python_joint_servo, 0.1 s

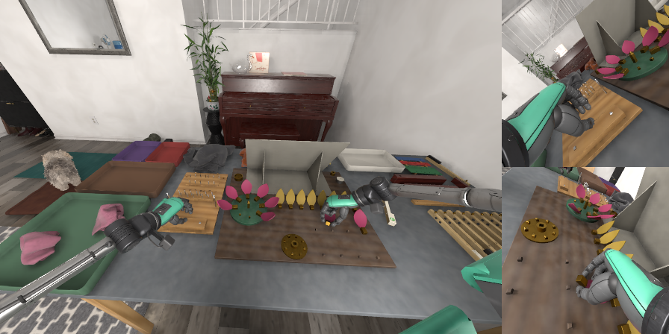R joints 85 80 -121 77 152 -46 -81, 396 -448 32, -13 17 -98, 74 67 2, 10, tips 15 29 124, 15 65 126, 7 44 74, -10 40 66, -21 39 59. L joints 44 47 -67 98 30 -21 29, 545 74 80, 34 -25 -91, -72 55 -42, 15, tips 15 -31 125, 21 -62 126, 4 -62 126, -12 -62 122, -28 -65 109. Torso joints 320. Base. Camera 109 -27 591, 76 -25 -60, -30 -95 2
right.servo_j([1.481, 1.398, -2.109, 1.337, 2.651, -0.800, -1.409])
right.gripper.move(0.010)
right.move_thumb(0.015, 0.029, 0.124)
right.move_index(0.015, 0.065, 0.126)
right.move_middle(0.007, 0.044, 0.074)
right.move_ring(-0.010, 0.040, 0.066)
right.move_little(-0.021, 0.039, 0.059)
left.servo_j([0.773, 0.813, -1.165, 1.717, 0.525, -0.369, 0.512])
left.gripper.move(0.015)
left.move_thumb(0.015, -0.031, 0.125)
left.move_index(0.021, -0.062, 0.126)
left.move_middle(0.004, -0.062, 0.126)
left.move_ring(-0.012, -0.062, 0.122)
left.move_little(-0.028, -0.065, 0.109)
torso.move(0.320)
base.move(0.000, 0.000, 0.000)

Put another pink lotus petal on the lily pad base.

right.gripper.move(0.005)
right.move_thumb(0.015, 0.033, 0.124)
right.move_index(0.015, 0.060, 0.126)
right.move_middle(0.007, 0.043, 0.074)
left.move_thumb(0.015, -0.032, 0.125)
left.move_middle(0.004, -0.062, 0.125)
